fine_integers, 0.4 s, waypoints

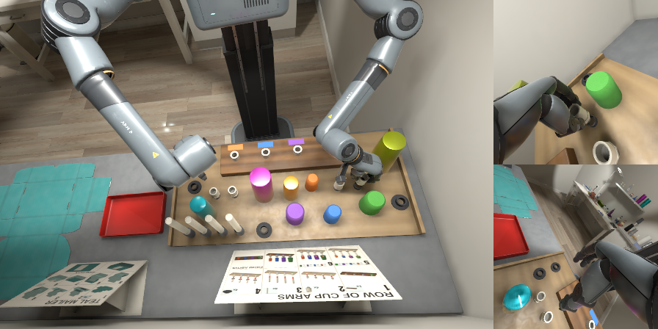R 496 -194 281, 0 0 -100, -86 -51 0, 79, tips 17 -1 124, 28 94 125, 6 95 125, -17 94 121. L 533 326 88, 0 1 -100, -18 -98 -1, 22, tips 17 -28 123, 25 -67 125, 6 -65 124, -13 -41 58. Base. Camera 848 23 948, -44 -9 -89, 8 99 -14
49585,-19434,28066,-27316,15496,76,7928,1709,-146,12371,2786,9377,12477,560,9486,12454,-1685,9438,12111,53332,32585,8758,-31196,2801,44,2160,1672,-2796,12312,2531,-6681,12494,560,-6531,12408,-1333,-4082,5847,0,0,0

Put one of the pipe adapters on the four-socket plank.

50575,-19159,20124,-30602,6882,30,5478,1710,913,12378,2716,8134,12482,560,8226,12459,-1615,8172,12113,49411,30739,15859,-31095,3823,6,678,1860,-4194,11927,2438,-5746,12263,560,-5935,12194,-1327,-4153,5697,2,0,1
